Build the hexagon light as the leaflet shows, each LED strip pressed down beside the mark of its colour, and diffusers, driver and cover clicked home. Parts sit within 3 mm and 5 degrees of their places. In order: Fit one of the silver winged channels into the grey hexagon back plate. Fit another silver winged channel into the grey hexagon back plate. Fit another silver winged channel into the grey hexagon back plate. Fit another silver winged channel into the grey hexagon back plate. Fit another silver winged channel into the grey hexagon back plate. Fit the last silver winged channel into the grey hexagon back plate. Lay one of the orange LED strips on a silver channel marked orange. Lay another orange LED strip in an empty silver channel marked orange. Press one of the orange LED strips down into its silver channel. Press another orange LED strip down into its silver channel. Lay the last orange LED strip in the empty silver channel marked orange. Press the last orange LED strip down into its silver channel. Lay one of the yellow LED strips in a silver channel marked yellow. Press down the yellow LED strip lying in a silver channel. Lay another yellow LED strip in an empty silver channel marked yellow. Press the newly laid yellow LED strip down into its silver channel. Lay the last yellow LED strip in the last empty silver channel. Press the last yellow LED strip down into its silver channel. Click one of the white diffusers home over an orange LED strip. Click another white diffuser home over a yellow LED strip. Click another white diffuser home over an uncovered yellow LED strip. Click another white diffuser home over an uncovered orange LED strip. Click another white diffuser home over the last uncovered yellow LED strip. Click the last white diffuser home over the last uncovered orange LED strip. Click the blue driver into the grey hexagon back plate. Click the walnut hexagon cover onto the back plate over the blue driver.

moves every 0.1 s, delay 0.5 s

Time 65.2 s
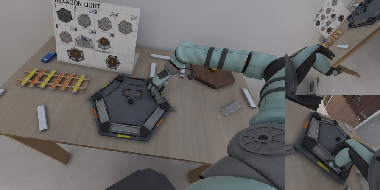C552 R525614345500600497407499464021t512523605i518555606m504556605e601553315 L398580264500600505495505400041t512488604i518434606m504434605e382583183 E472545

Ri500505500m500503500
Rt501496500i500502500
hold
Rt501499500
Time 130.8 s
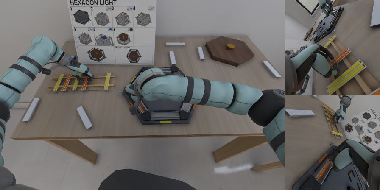C554 R488610325500600501437500577000t518537567i515540604m505537562e576569289 L430618360500600500400500500007t515476591i516449592m505462554e392575292 E512546

R502503499
R503502500
R503501500
R502500500
R503499500
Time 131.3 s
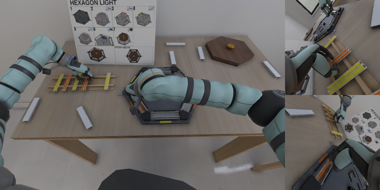C554 R488611325500600501437500577000t518537567i515540604m505537562e576569289 L430617360500600500400500500007t515476591i516449592m505462554e392575292 E512546

R503498500
R503498500
R504499500
R504499500
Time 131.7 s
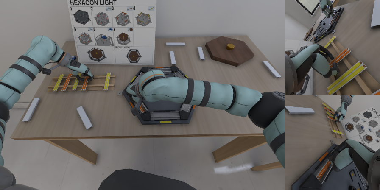C554 R489612325500600500437500577000t518537567i515540604m505537562e576570288 L430617360500600500400500500007t515476591i516449592m505462554e392575292 E512546

R504498500
R504498501
R504498501
hold
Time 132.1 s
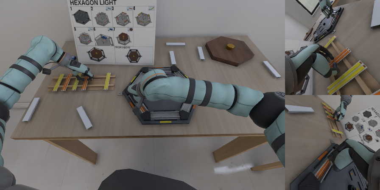C554 R490612326500600500437500577000t518537567i515540604m505537562e577570288 L430617360500600500400500500007t515476591i516449592m505462554e392575292 E512546

hold
hold
R502499499
R503501500
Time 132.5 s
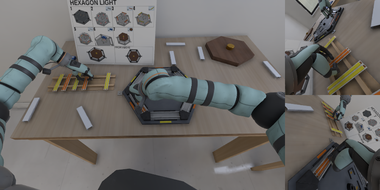C554 R492612326500600501437500577000t518537567i515540604m505537562e578570288 L430617360500600500400500500007t515476591i516449592m505462554e392575292 E512546

R502501500
R502501500
hold
R501500499
R501501499
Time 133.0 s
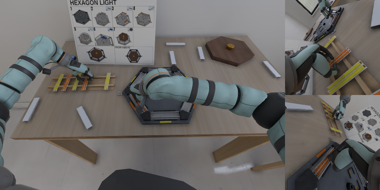C554 R492612327500600501437500577000t518537567i515540604m505537562e579570287 L430617360500600500400500500007t515476591i516449592m505462554e392575292 E512546

R501501499
R501501499
R501501499
R501498499
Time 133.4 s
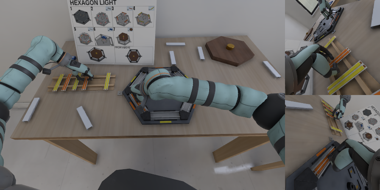C554 R493613327500600501437500577000t518537567i515540604m505537562e579571287 L430617360500600500400500500007t515476591i516449592m505462554e392575292 E512546

hold
hold
hold
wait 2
R501500499
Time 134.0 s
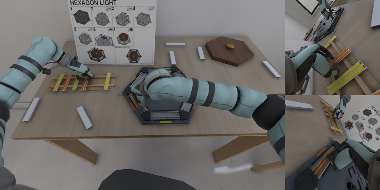C554 R493614327500600501437500577000t518537567i515539604m505537562e579571287 L430617360500600500400500500007t515476591i516449592m505462554e392575292 E512546

R501501499
R501503498
R501504498
hold
Ri500502501
hold
Lt501496498i500504498
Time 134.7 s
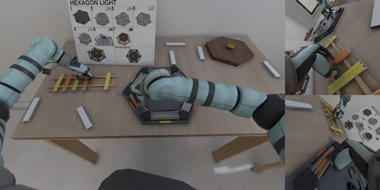C554 R493614327500600501437499577000t518537567i515539604m505537562e579571287 L430617360500600500400500500007t515476591i516449592m505462554e392575292 E512546

Ri499503501
hold
hold
R501501498i499504501 L501495499
R501498499 L502490499500499500500
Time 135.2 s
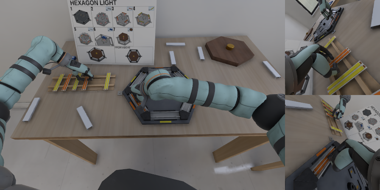C554 R493614328500600501437499577000t518537567i515539604m505537562e579571287 L430617360500600500400500500007t515476591i516449592m505462554e392575292 E512546

R501491499 L506484500499497500500
R503482499 L512480501499495500500
R508476499500501500500i500502501 L520479502498491500500
R513473500500502500500 L527479503498487499500
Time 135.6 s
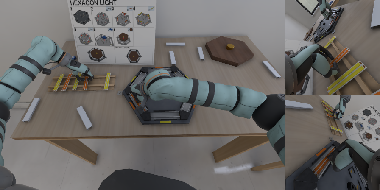C554 R493614327500600501437499577000t518537567i515539604m505537562e579571287 L430617360500600500400500500007t516476591i515449591m505462554e392575292 E512546

R518475501500502500500i500501500 L530484503497486499500
R522478502500503500500i500499500 L531489504497485499500
R525482502499503500500 L530491505497485499500
R528484502499504500500 L530492504498486499500
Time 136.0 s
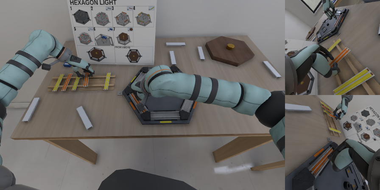C554 R494609327500600501437499578000t518537567i514540604m505537562e580569287 L434611361500600499400500494007t516476591i515449591m505462554e391573292 E512546

R529488502500504500500 L531494504498486499500
R529491503500504500500 L531495505497485499500
R530493503500504500500 L531496504497485500500
R530494502500504499500 L531497504498485500500t499496498
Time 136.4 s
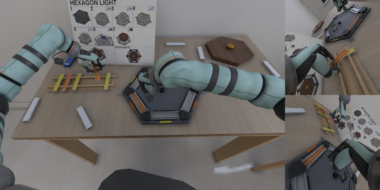C554 R502599328500600500440499580000t518537567i515541605m505537562e586562287 L447605363501600494404500472007t516476591i515449591m505462554e393571295 E512546

R530495503499504499500 L531497504498486499500
R530495504499504500500 L531497503497486499500
R531495504500504500500 L530498503497485499500
R531496504500504500500 L529499502498485499500
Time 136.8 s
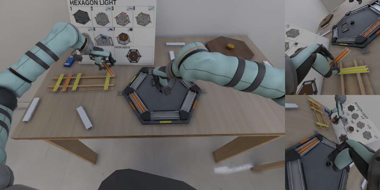C554 R515594330499600500445499584000t518537567i515540605m505537562e596558283 L460603365504599490413498451007t516476591i515449591m505462554e397570299 E512546

R531497504500504500500 L528499503498485500500
R531497504500504500500 L529499504497486500500
R531498504500503500500 L531500504497486499500
R531499504500503499500 L531500504498485499500
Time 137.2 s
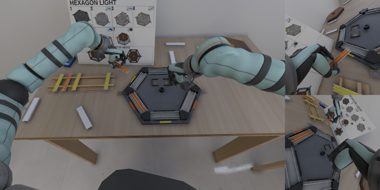C554 R528593332500600500450500587000t518537567i515540605m505537562e604556278 L474603367507599486426496433007t516476591i515449591m505462554e403570304 E512546

R530499504500504499500 L530501503498485500500
R530499505500504500500 L529502503497486500500
R529499506500503500500 L530502503498486499500
R528500505500503500500 L530502503498485499500
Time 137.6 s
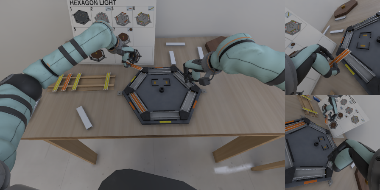C554 R542592334499600500456500590000t518537567i515540605m505537562e612555271 L487603369511598483443492418007t516475591i515449591m505462554e412570309 E512546

R527501505500504499500 L527504502498486500500
R524500506501503499500 L524506502498488500500
R520500506500502500500 L520506502498489499500
R516500504500502500500 L517505501499491499500
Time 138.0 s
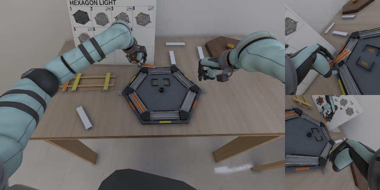C554 R555592336499600500460500592000t518537567i515540605m505537562e618554265 L500604371515597482463488408007t516475591i515449591m505462554e423569313 E512546

R512500503 L514505501499494500500
R509500503500501500500 L510506500500495500500
R506499502500501500500 L506506499500497500500
R504499501 L502505500500499500500
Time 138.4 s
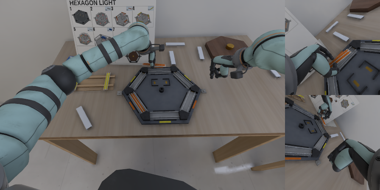C554 R567593339500600500464500593000t518537567i515540605m505537562e621553260 L512607373520596481483485403007t516475591i515449591m505462554e436569316 E512546

R502499500 L500502500
L499500499
R499498499
hold
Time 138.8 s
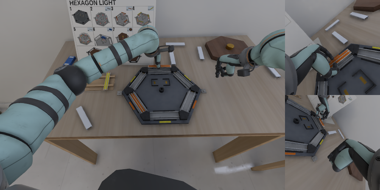C554 R572594341499600499466500594000t518537567i515540605m505537562e621553258 L518611374522596482492483402007t516475591i515449591m505462554e444569316 E512546

hold
hold
L498499498
R497499500 L497499498
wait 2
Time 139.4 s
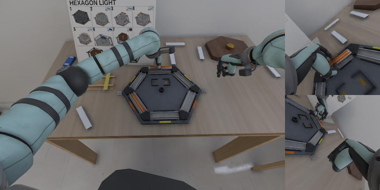C554 R574594341500600500467500594000t518537567i515540605m505537562e622553258 L519612374522596482492483402007t516475591i515449591m505462554e445570316 E512546

hold
L499499499499499502500
L499499500497499504500
L500499499497499505500
L499500499497499506500
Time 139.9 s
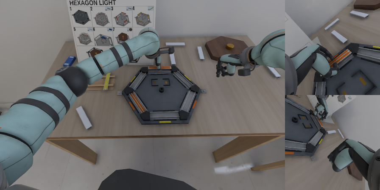C554 R573594342500600500467500594000t518537567i515540605m505537562e622554258 L518612374522596482492483402007t516475591i515449591m505462554e445570316 E512546

L499500500497499506500
L500499500498499505500
L499501499499499504500
L499502499
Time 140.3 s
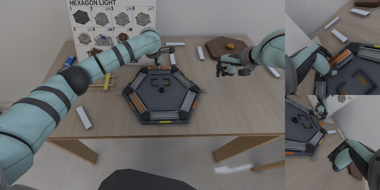C554 R573594342500600500467500594000t518537567i515540605m505537562e622554258 L518612374519596480494481402007t516475591i515449591m505462554e447569316 E512546

Lt499496498
L499499500
L499499500
R499498499 L499499500
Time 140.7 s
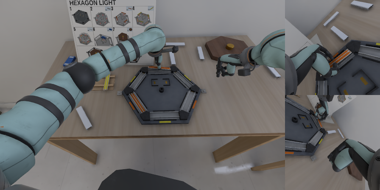C554 R573594342500600500467500594000t518537567i515540605m505537562e621554258 L518613374511596476497476403007t516475591i515449591m505462554e452567316 E512546

L499500499504501500500
L499499497507501499500
L499499497509501498500
L499500498509502499500
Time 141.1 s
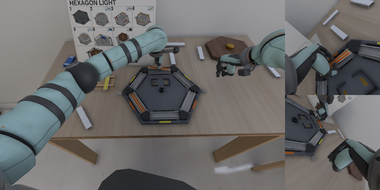C554 R573594342500600500467500594000t518537567i515540605m505537562e622554258 L518614374509597476498476403007t515475591i515449591m505462554e454567316 E512546

L499500498507501499500
L499500498505501498500
L499500498504501498500
L498500499504500499500
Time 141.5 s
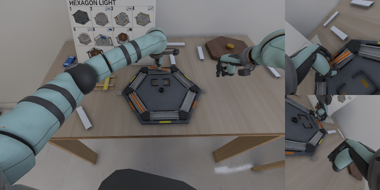C554 R573594342500600500467500594000t518537567i515540605m505537562e621553258 L518615374509598481497481402007t515475591i515449591m505462554e451568316 E512546

hold
L499498499
hold
hold
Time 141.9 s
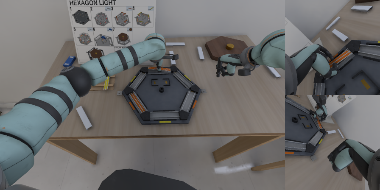C554 R573594342500600500467500594000t518537567i515540605m505537562e622553258 L518615375511599492495492400007t515475591i515449591m505462554e447571315 E512546

L499499499500500501500
L499499499501499502500
L499498498501498502500
L500498498501498502500
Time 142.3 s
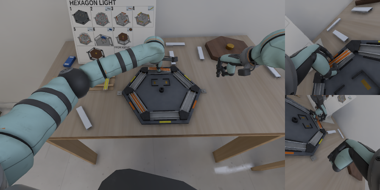C554 R573594342500600500467500594000t518537567i515540605m505537562e622553258 L518616375512599495495496400007t515475591i515449591m505462554e446571315 E512546

L500498499501498503500
L500498499500498503500
L500499498500498502500
L499499498501499502500
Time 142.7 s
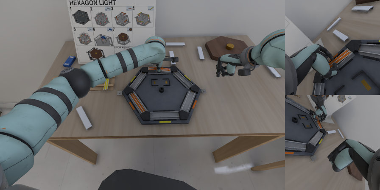C554 R573594342500600500467500594000t518537567i515540605m505537562e622553258 L518616375510599496496496400007t515475591i515449591m505462554e447571315 E512546

L499499499501500502500
L500499499500500502500
hold
hold
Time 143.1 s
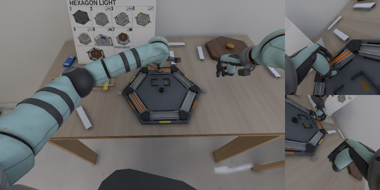C554 R573594342500600500467500594000t518537567i515540605m505537562e621553258 L518616375506600497499497400007t515475591i515449591m505462554e449571315 E512546

L499498498
hold
hold
L499498498t500497499i500503499
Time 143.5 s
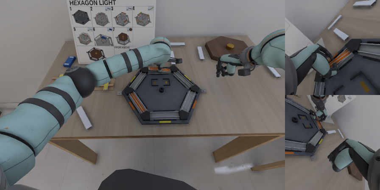C554 R573594342500600500467500594000t518537567i515540605m505537562e622553258 L518616375503600497500497400007t515475591i515449591m505462554e451570315 E512546

Lt500499500i500501500
Lt500501500i500499500
Lt500502500
Lt500503500i500497500
Lt499506501i499492500m500501503
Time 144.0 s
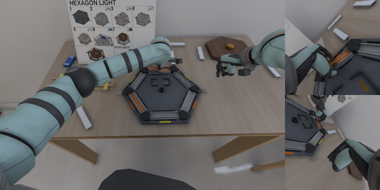C554 R573594342500600500467500594000t518537567i515540605m505537562e622553258 L518616374503600497500497400007t515475591i515449591m505462554e451570315 E512546

Lt499504500m500500505
Lm500500505
Lt500500499m500500505
hold
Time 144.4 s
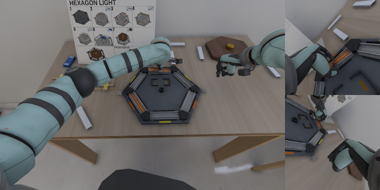C554 R573594342500600500467500594000t518537567i515540605m505537562e621553258 L518616374503600497500497400008t514476591i515449592m505462554e451571315 E512546

hold
Lm500500501
hold
hold
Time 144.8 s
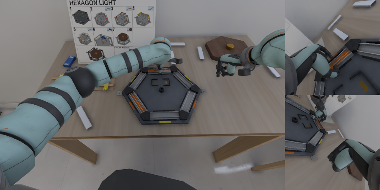C554 R573594342500600500467500594000t518537567i515540605m505537562e621553258 L518616374503600497500497400016t514481591i514441592m505463558e451571315 E512546

R497499500 L498494499
R495499501500501500500 L497490499500501500500
R492499503 L494484498500502500500
R489500504500501499500 L488478498500504500500
R485500506 L478475496500508500500
R482500509501502500500 L470475495500511500500
